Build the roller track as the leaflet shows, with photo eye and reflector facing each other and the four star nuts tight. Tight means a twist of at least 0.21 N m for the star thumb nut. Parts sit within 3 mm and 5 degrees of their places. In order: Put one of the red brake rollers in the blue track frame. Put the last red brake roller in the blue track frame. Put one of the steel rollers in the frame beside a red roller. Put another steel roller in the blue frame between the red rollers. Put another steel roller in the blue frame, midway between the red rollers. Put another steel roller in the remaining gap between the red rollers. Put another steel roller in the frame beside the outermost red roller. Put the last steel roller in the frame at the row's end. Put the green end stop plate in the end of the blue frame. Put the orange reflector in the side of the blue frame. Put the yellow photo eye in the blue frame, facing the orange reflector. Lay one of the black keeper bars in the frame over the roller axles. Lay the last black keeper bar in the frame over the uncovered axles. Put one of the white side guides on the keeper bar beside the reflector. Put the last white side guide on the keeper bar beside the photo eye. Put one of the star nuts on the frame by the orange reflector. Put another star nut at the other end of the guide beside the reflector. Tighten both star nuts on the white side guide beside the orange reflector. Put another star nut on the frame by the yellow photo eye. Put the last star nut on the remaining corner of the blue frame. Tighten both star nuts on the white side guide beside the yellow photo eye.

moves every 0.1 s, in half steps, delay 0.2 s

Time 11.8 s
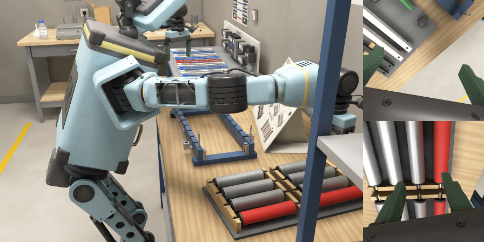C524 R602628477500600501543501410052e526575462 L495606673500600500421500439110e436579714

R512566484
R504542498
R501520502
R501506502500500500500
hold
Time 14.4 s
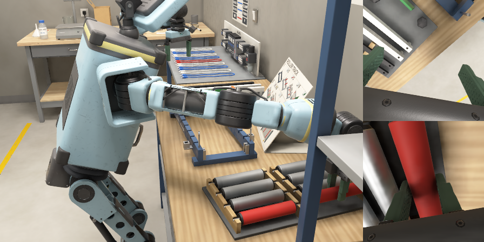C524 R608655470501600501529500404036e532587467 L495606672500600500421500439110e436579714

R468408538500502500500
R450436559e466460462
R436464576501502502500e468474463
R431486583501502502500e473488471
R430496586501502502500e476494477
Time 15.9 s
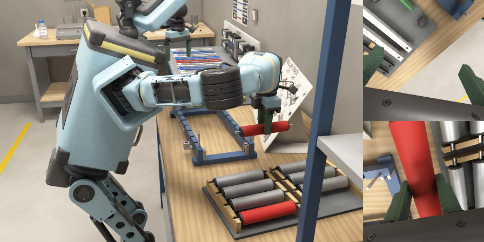C524 R563629524501600500524499403036e522569458 L495606672500600500421500439110e436579714

R428500585e528474555
R429498587501502502500
R428502585501502502500
R433510582
R445534566
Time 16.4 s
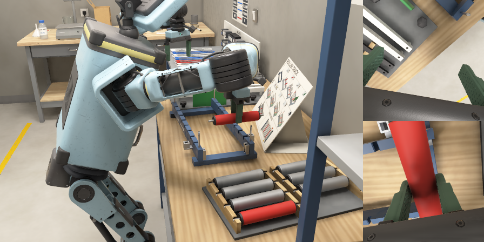C524 R543629547501600499522499402036e530562473 L495606672500600500421500439110e436579714

R461556549501502502500e524508557
R478556526
R493540508
R500520500
hold
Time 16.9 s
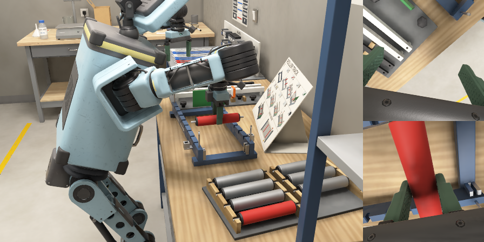C524 R530640563500600500520499402036e537563489 L495606673500600500421500439110e436580714

R500500500
hold
hold
hold
R500512500
R502526499
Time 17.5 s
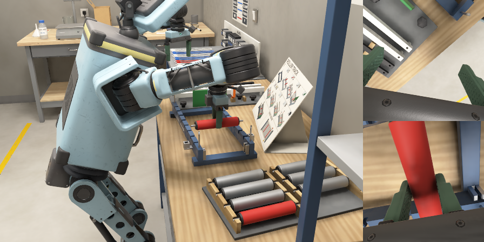C524 R530642563500600500520500402036e537564490 L495606673500600500421500439110e436579714

R502536499501500497500
R501536502
R498532501
R500524500
R500520500
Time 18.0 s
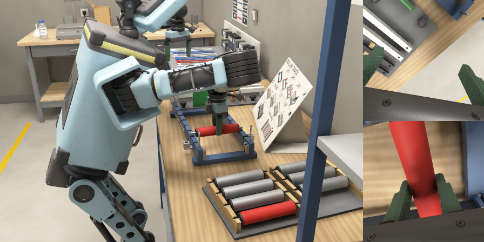C524 R531651563501600500520500402036e539568491 L495606672500600500421500439110e436579714

R500516500
R500508500e500496504
Re499494503
R500498500
hold
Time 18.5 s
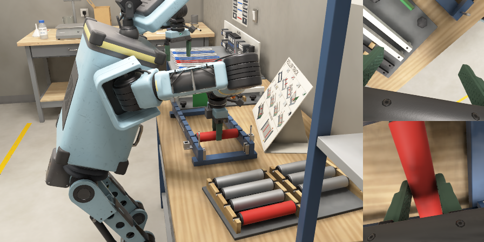C524 R531655563501600500520500402036e540571492 L495606672500600500421500439110e436579714

R500500500500500500510
R500500500500500500508
hold
hold
hold
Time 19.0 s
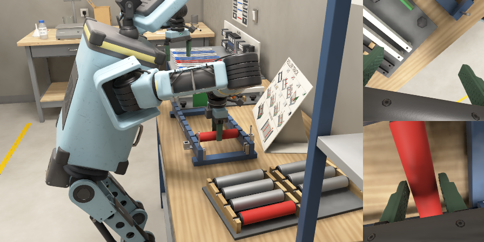C524 R531655563501600500520500402044e540570493 L495606673500600500421500439110e436579714

hold
R500476500
R501450497
R503424489
R504412475
R511420449e465468432
R517442422498498501509e458480414
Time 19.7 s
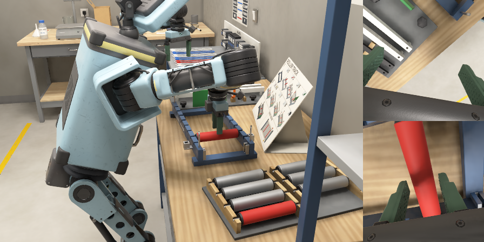C524 R531645562501600500520500402044e537566489 L495606673500600500421500439110e436579714

R521468404498496501500
R521490397
R525500395500498500500
R525500395
R522500395498498501500
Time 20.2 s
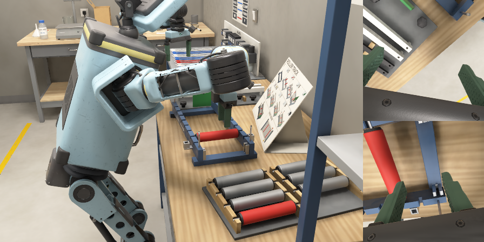C524 R535632541501600500522500402053e526564465 L495606672500600500421500439110e436579714

R522500395e432542430
R525502395497498499500e428540434
R525502395497496499500
R525502395
R524498394500498500500
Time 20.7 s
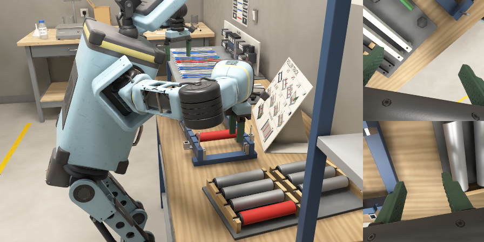C524 R542632512501600500524500403053e507576443 L495606672500600500421500439110e436579714

R524500394
R524500394497498499500
R525502395
R527504394497498499500
R525512395498498501500
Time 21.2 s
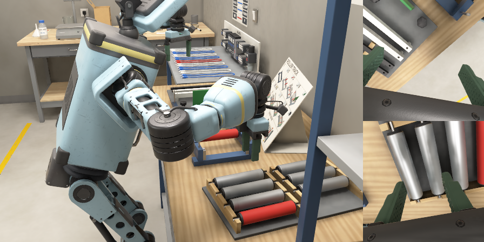C524 R548632483500600501527501404053e490589433 L495606672500600500421500439110e436579714

R523524401498498501500
R519548421497498499500
R514566447
R508560473
R502540492
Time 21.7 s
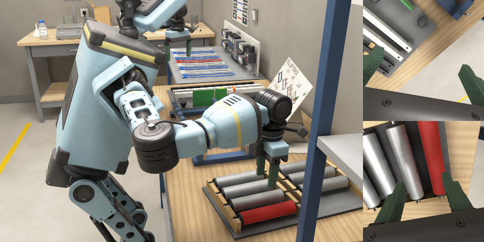C524 R554638457500600501529501404053e482594430 L495606672500600500421500439110e436579714

R500520500
hold
hold
hold
R501516497
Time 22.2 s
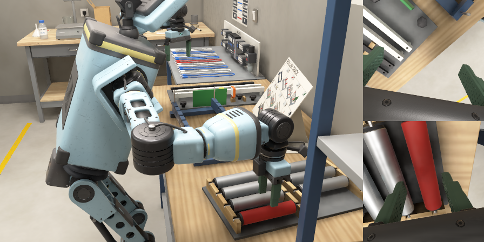C524 R555647454500600500529500404053e481595430 L495606673500600500421500439110e436579714

R503534496e501506502
R503546496e504510503
R502548499e503502501
R500542500
R498530501
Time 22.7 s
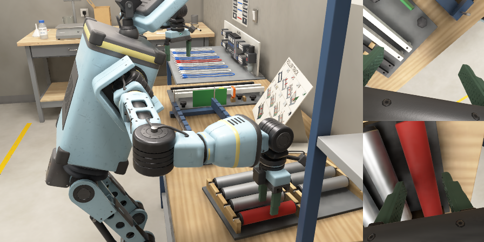C524 R555655453500600500529500404053e481596430 L495606672500600500421500439110e436579714

R500514500
hold
R500500500
R500500500500500500474
hold
hold
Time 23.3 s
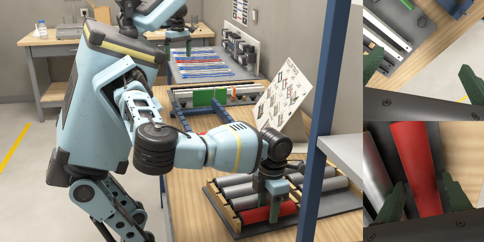C524 R555660453500600500529500404053e482595430 L495606672500600500421500439110e436579714

hold
hold
hold
R500478500
R500450500
R501420502
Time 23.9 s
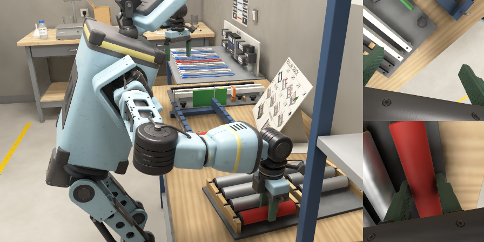C524 R555660453500600500529500404036e482595430 L495606672500600500421500439110e436579714

R498400505
R495398523
R493408545
R488432570
R482460592501502502500
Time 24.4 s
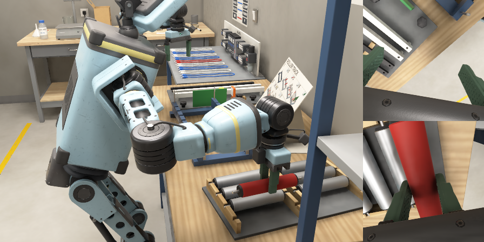C524 R554637456500600500529500404036e481594430 L495606672500600500421500439110e436579714

R478482601
R478494605
R476498606
R476498606502502499500
R479498607
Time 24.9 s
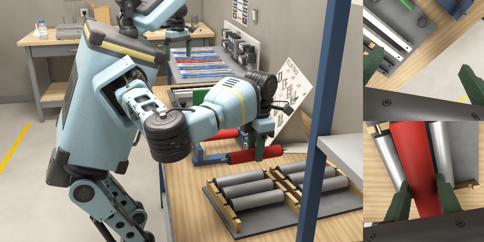C524 R549629482500600499528499404036e489589433 L495606672500600500421500439110e436579714

R479500607500502500500e562458535 Le501500502
R479500607e567454543
R478498605e569456551
R476500606503502501500e568458558
R479498607e569456567
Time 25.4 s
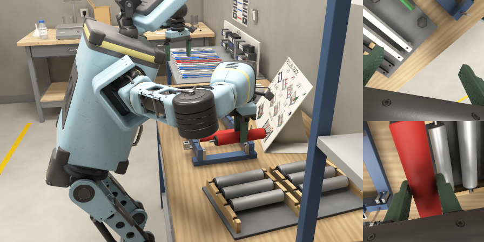C524 R543630511501600499526499404036e505579441 L495606672500600500421500439110e436579714

R479498607501502502500e570454583
R479498607500502500500
R477498608
R477498608502502499500
R478500605e547474602
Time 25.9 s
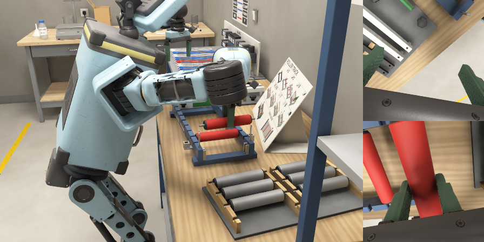C524 R536629540501600499525499403036e524568461 L495606673500600500421500439110e436580714

R479500607503502501500e537472605
R479498607
R479498607500502500500
R479498607
R478498605502502499500
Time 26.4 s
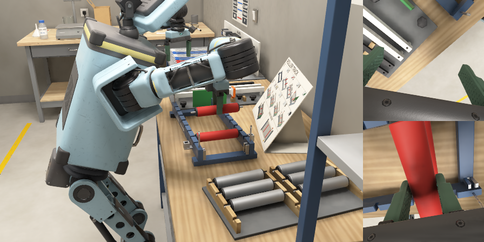C524 R530629569500600499523499403036e536561490 L495606673500600500421500439110e436580714

R478498605
R477500604e494500606
R477502604500502500500e487502605
R479510600e482508601
R483536582e486522583
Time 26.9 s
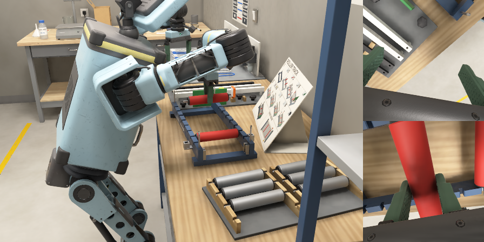C524 R523629598501600499522499402036e538560521 L495606672500600500421500439110e436580714

R489556559
R496554530
R500538509
R502520499
hold
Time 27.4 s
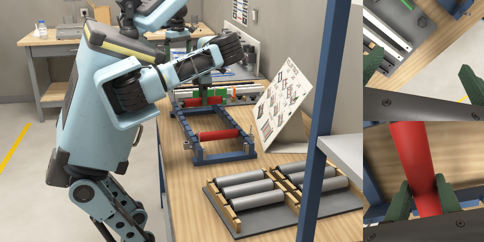C524 R520640614501600499521499402036e535566541 L495606673500600500421500439110e436580714

hold
hold
R502512499500502500500
R500528500
R500536500
R500536500
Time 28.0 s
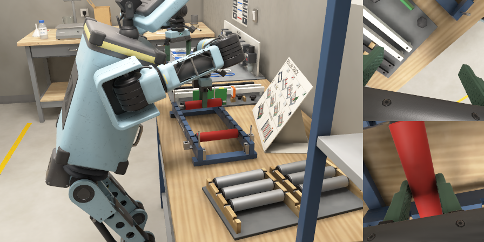C524 R520643614501600499520499402036e535568541 L495606673500600500421500439110e436580714

R499532498
R500526500
R500520500
R500516500
R500508500
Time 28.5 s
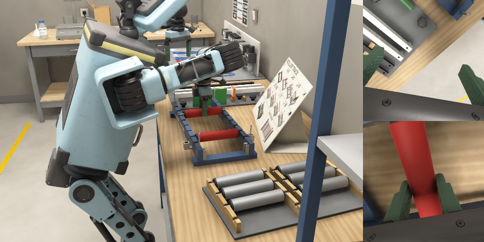C524 R520653614501600499520499402036e536573543 L495606673500600500421500439110e436580714

R500502500
hold
hold
R500500500500502500510
R500500500500502500508
hold
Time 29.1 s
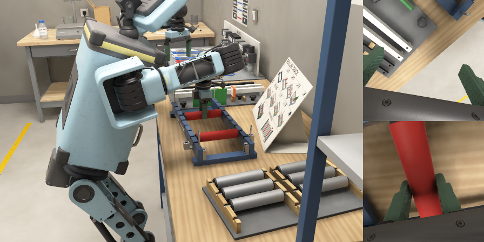C524 R520655614501600499520499402036e536575543 L495606673500600500421500439110e436580714

hold
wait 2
R500476500
R499450498
R502424487
R505410472
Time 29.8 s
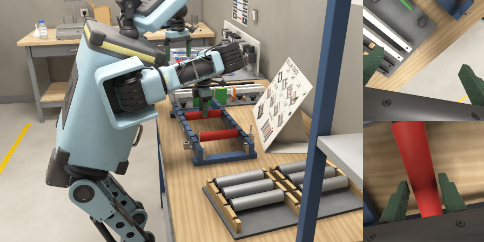C524 R520651614501600500519499402044e536574543 L495606673500600500421500439110e436580714

R512420446500498500500
R516442421500498500509e512460414
R521470404501498502500e510472401
R523488396
R521502393498498501500
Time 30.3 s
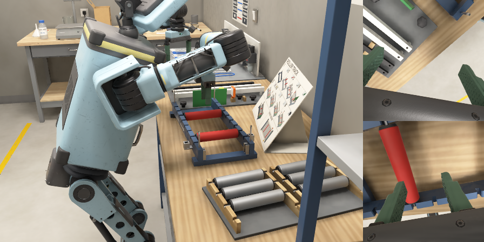C524 R523632600501600500520500402053e537562529 L495606673500600500421500439110e436579714

R522498395
R522500395498498501500
R521500393498496501500
R521502393e475506391
R522500395
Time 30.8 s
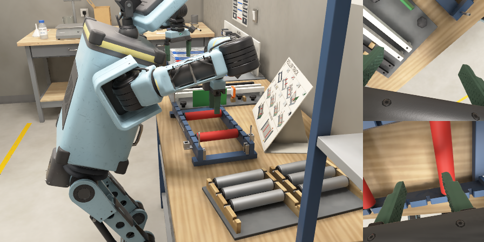C524 R529632571500600500522500403053e538561499 L495606673500600500421500439110e436579714

R522500395497498499500
R522500395
R522500395500498500500
R522500395500498500500
R521500393e432534412
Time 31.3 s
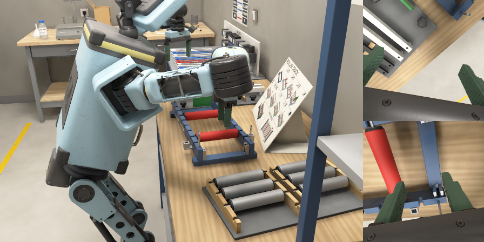C524 R535632542501600500524500403053e528566468 L495606673500600500421500439110e436580714

R522500395498498501500e430536422
R522500395e428542430
R524500394497498499500e428542439
R522500395
R522500395500498500500
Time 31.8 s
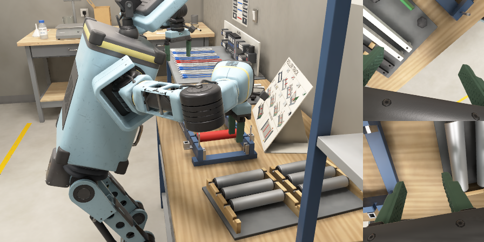C524 R541632512500600500526500403053e509577444 L495606673500600500421500439110e436580714

R523500392500498500500
R523502392497498499500
R523512396497498499500
R522526402
R517548422e467528493
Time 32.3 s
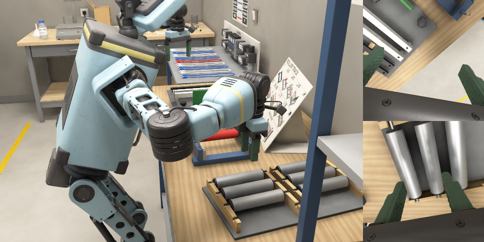C524 R547632483500600500528500404053e491588433 L495606672500600500421500439110e436580714

R512566448
R506558474499498498500
R502540492
R500520500
hold
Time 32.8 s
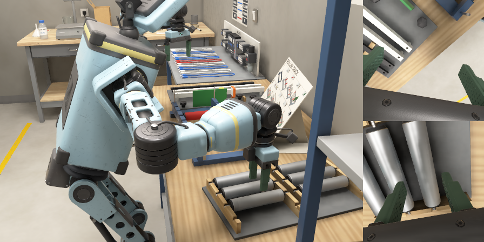C524 R550646468500600500529500404053e482594431 L495606672500600500421500439110e436580714

hold
hold
R500518500
R499536498
R498548496
R501550497500500500500
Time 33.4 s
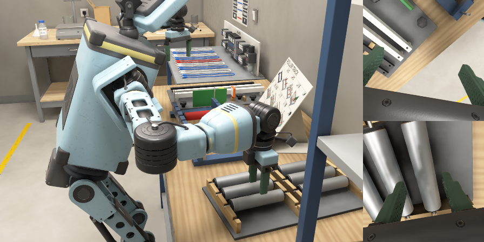C524 R550649468501600500529500404053e482595431 L495606673500600500421500439110e436580714

R500542500
R500528500
R500514500
hold
hold
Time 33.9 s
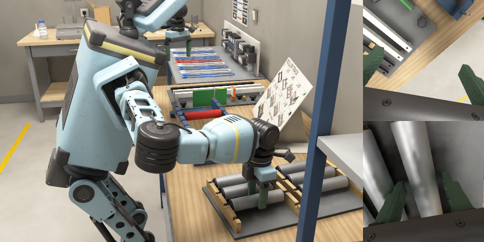C524 R551660467500600500529500404053e483594431 L495606672500600500421500439110e436580714

R500500500500500500474
hold
hold
hold
hold
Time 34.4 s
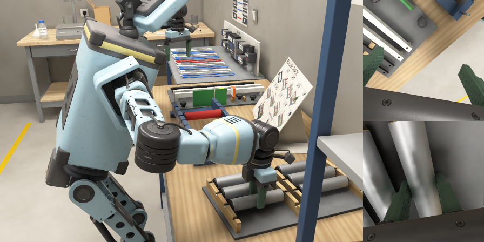C524 R551661467500600500529500404036e483594431 L495606672500600500421500439110e436580714

hold
R500476500
R500448500
R501418502
R499398507
R496396525
R492408548498502501500
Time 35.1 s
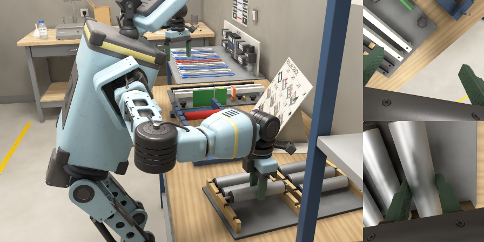C524 R550650467501600500529500404036e482594430 L495606672500600500421500439110e436580714

R487436576
R482462596500504500500
R479482605
R477494608503504501500e559466525
R478500610e563456532 Le498496501
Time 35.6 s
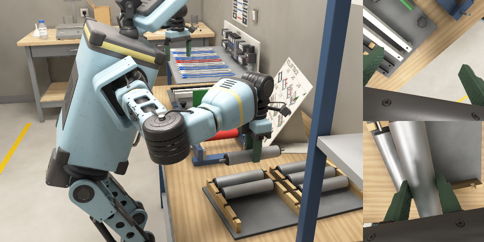C524 R547630483501600499527499404036e490589433 L495606672500600500421500439110e436580714

R480500609500502500500e567454543
R478500610500504500500e573456551
R478500610e574456560
R478498610502504499500e572450570
R477500608
